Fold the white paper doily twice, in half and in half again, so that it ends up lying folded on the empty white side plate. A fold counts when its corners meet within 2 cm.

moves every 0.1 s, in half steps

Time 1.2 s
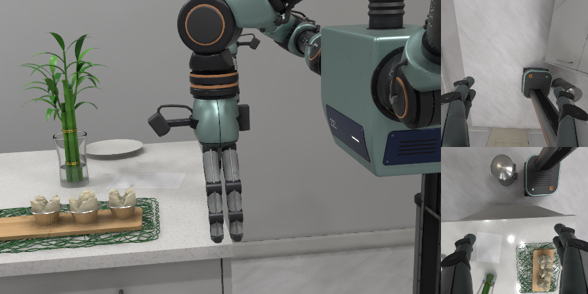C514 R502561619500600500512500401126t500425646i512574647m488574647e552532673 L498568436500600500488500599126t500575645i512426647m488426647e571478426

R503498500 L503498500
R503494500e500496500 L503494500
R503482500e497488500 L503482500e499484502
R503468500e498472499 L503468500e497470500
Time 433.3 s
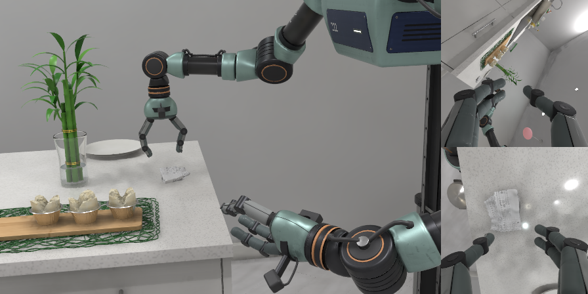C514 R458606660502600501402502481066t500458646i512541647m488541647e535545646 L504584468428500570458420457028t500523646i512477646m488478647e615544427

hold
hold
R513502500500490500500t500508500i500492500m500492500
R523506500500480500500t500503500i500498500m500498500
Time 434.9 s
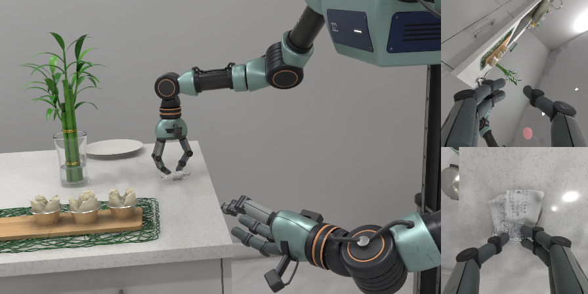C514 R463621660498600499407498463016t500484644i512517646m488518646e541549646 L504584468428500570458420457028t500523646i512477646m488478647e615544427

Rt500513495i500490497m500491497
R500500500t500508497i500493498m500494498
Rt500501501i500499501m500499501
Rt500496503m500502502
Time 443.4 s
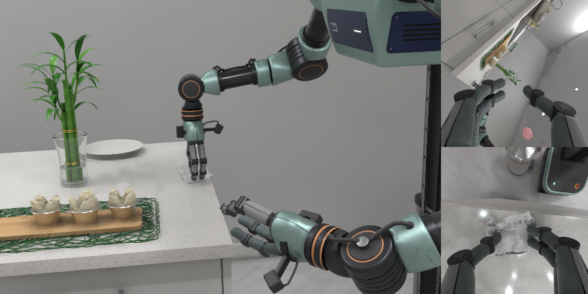C514 R480621653501600498525497403041t500470646i512529646m488529646e556545654 L504584468428500570458420457028t500523646i512477646m488478647e615544428

R522502505500520500500
R522502505500518500500
R517502504500514500500i500502501m500501501
R513500503500510500500
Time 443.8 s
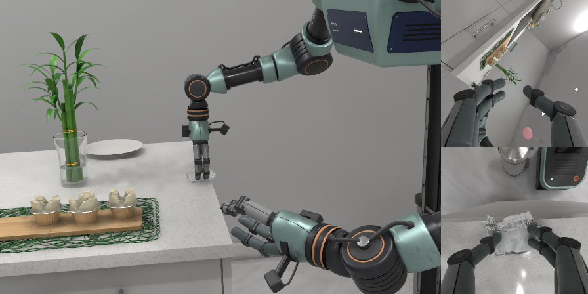C514 R483621653500600497514497401042t500470646i512529646m488529646e559542657 L504584468428500570458420457028t500523646i512477646m488478647e615544428

R507492503
R504480501
R503460500
R503446500i500499500m500499500
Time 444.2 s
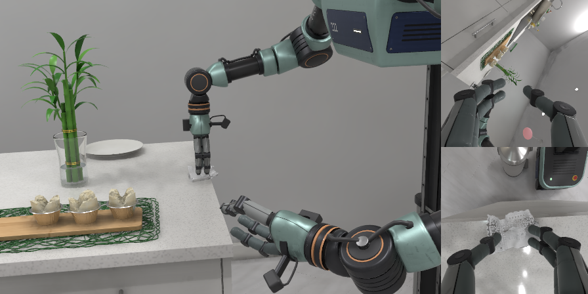C514 R484615654500600498513498401043t500470646i512531647m488530647e560538660 L504584468428500570458420457028t500523646i512477646m488478647e615544428

R503460500
hold
hold
hold
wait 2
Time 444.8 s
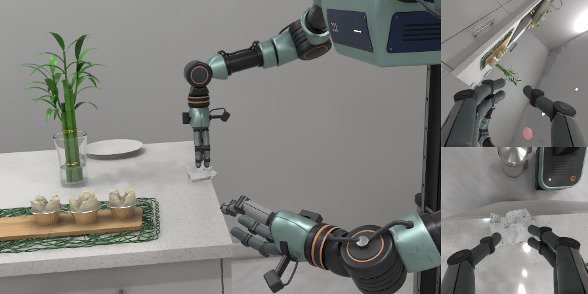C514 R484612654500600497513497401043t500470646i512530647m488529647e560533663 L504584468428500570458420457028t500523646i512477646m488478647e615544428

R500498500
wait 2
R502498501
hold
R502498501502502501500
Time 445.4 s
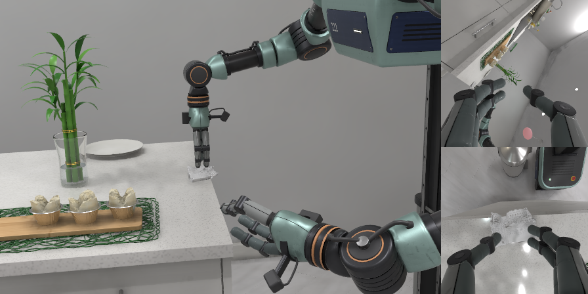C514 R483612654500600497512497401043t500470646i512530647m488529647e560533663 L504584468428500570458420457028t500523646i512477646m488478647e615544428

R494498511508512506500
R487498523514522511500
R483498527519528515500
R483498525519528515500
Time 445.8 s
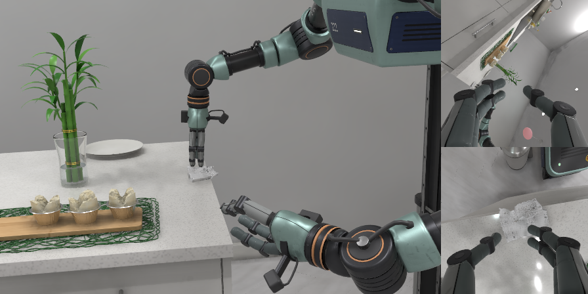C514 R481612658494600507499507400043t500470646i512530647m488529647e560533663 L504584468428500570458420457028t500523646i512477646m488478647e615544428

R483496525517528517500
R483494525515528520500t500501500i500499500
R486494524512528520500
R487494523512526520500
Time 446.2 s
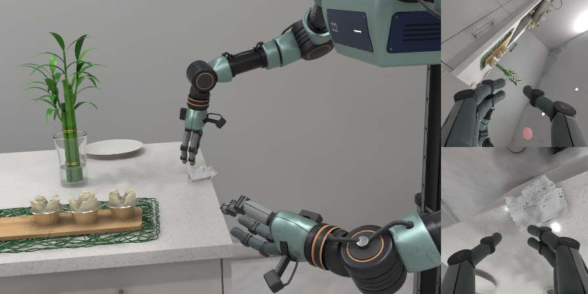C514 R476611664483596522474517405042t500470646i512529647m488529647e562533663 L504584468428500570458420457028t500523646i512477646m488478647e615544428

R486492520512526520500
R488492518511526522500
R489492520510526523500
R491494521508524525500
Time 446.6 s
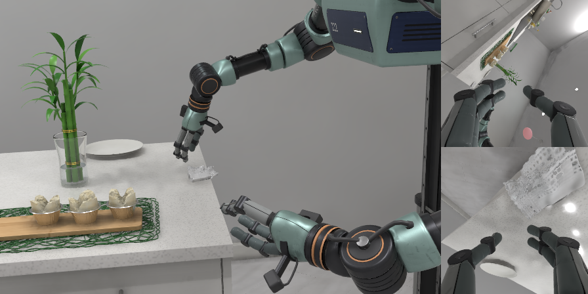C514 R473610669473590534453518413041t500470646i512529647m488529647e563534663 L504584468428500570458420457028t500523646i512477646m488478647e615544428

R494494521508524525500
R496494517507526526500m500499500
R499496517506526528500
R502498517506526528500
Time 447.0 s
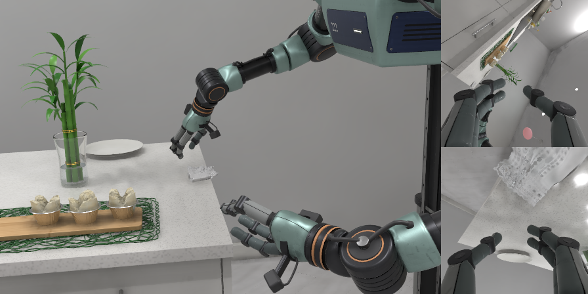C514 R472609674463582544435511425041t500470646i512529647m488529647e566534663 L504584468428500570458420457028t500523646i512477646m488478647e615544428

R504500514503522528500
R508500512502522530500
R513502513502522530500
R517504511499522530500i500499500
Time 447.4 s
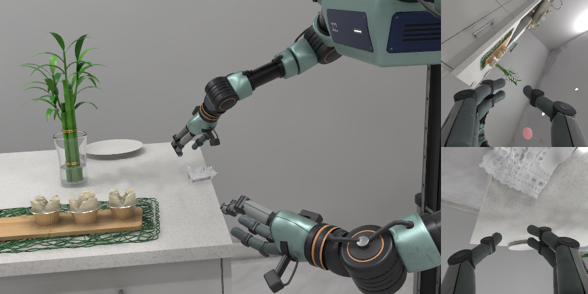C514 R473609677454572552423497437041t500470646i512529647m488529647e571536662 L504584468428500570458420457028t500523646i512477646m488478647e615544428

R519508508498522532500
R523508506496520530500
R526510503493518531500
R527510499493516531500
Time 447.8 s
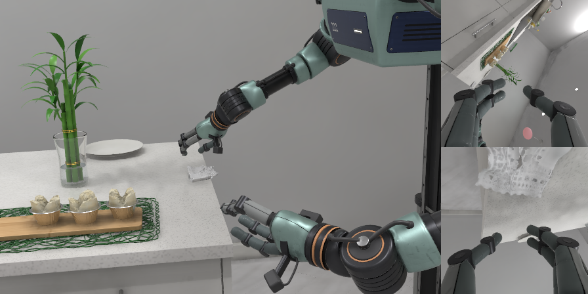C514 R478611678447563557417476449041t500470646i512528647m488529647e576537660 L504584468428500570458420457028t500523646i512477646m488478647e615544428

R531512494490514531500
R533512491488514531500t500501500m500499500
R534512486485512531500
R535510482484510533500
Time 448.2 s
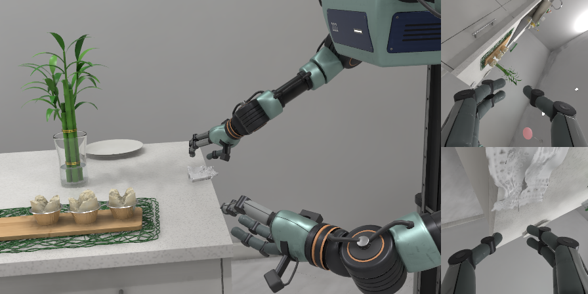C514 R484614675438554557421453460040t500471646i512528647m488528647e584538657 L504584468428500570458420457028t500523646i512477646m488478647e615544428

R533510478482510532500
R530510475480508528500
R528508471479506526500
R526508467476504527500i500499500
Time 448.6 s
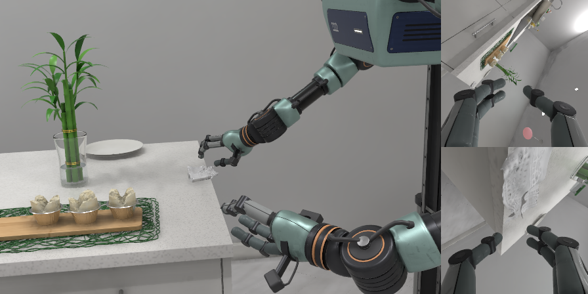C514 R490616669430549553432432473039t500471646i512528647m488528647e592539654 L504584468428500570458420457028t500523646i512477646m488478647e615544428

R527506463474504525500
R527506460473504524500
R524504458473502524500
R522504456471502523500
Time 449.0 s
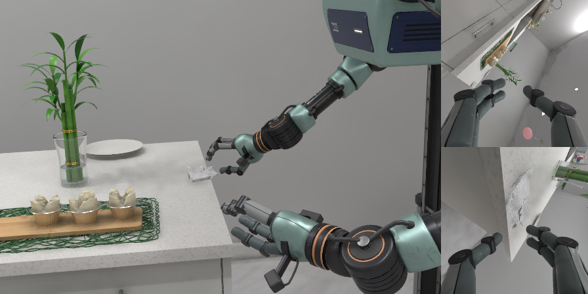C514 R496617660423545545446417489039t500471646i512527647m488528647e599540649 L504584468428500570458420457028t500523646i512477646m488478647e615544428

R524502455470500522500
R521502455469500519500m500499500
R523502452468500518500
R522500454469500516500
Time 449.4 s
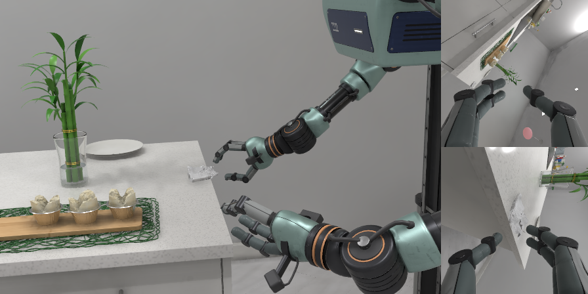C514 R500618650417542535458410510039t500471646i512527647m488527647e606540644 L504584468428500570458420457028t500523646i512477646m488478647e615544428

R514500470480500509500
hold
hold
R499500502
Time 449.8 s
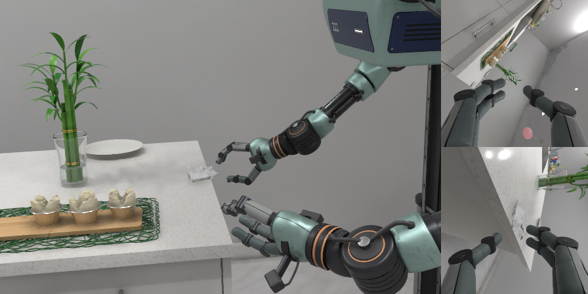C514 R501618647415542533461409515038t500471646i512527647m488527647e608540643 L504584468428500570458420457028t500523646i512477646m488478647e615544428

hold
hold
R484506507t500503499i500498499m500498499
R467512515t500504499i500497499m500497499
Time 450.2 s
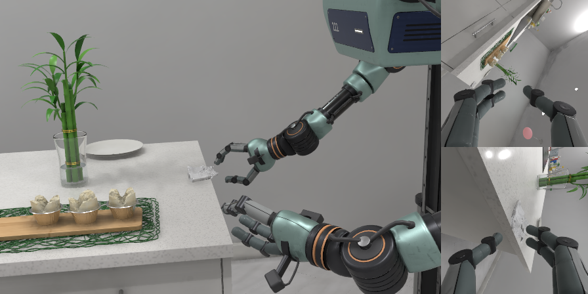C514 R499619648415542533461409515036t500473645i512527646m488526646e607541643 L505584468428500570458420457028t500523646i512477646m488478647e615544428

R462510515t500501500i500499500m500499500
R467504512t500502500i500498500m500498500
R475500506t500500501i500500501m500500501
R485498503t500503500i500498500m500498500
